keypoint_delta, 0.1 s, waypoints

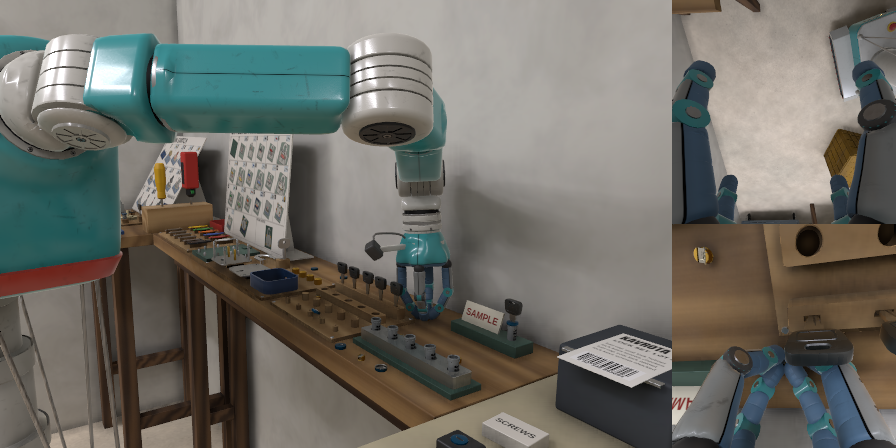R 139 286 824, 5 100 -8, 34 6 94, 5, tips 0 -9 123, 9 0 123, 0 9 124, -9 0 123. L -712 58 1272, 0 100 0, 96 0 -26, 126, tips 0 73 123, 73 0 123, 0 -73 123, -73 0 123. Base. Camera 294, 0 18 98, 100 0 0

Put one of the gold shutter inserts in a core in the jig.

R507501484502500504498500496t500500500i501500500m500498499r500500500 L500500500500499498500500501t500500500i500500499 B500500500
